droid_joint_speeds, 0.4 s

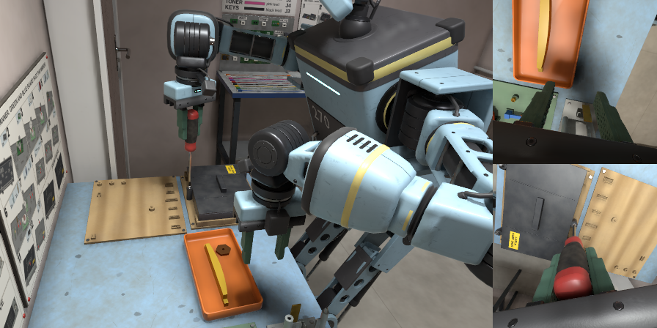R joints 121 15 -84 94 -83 97 -40, 470 -19 1044, 1 -1 -100, 88 48 1, 29. L joints 109 70 -85 126 -90 92 -36, 393 318 959, 0 0 -100, -100 2 0, 51. Torso joints 432. Base. Camera 599 758 1399, -30 -82 -48, -95 29 9

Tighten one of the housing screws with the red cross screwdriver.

[0.06, 0.01, -0.09, -0.01, 0.10, -0.07, 2.18, 1.00, 0.08, 0.00, -0.10, 0.00, 0.01, -0.03, 0.00, 0.54, 0.001, 0.000, 0.000, 0.000]
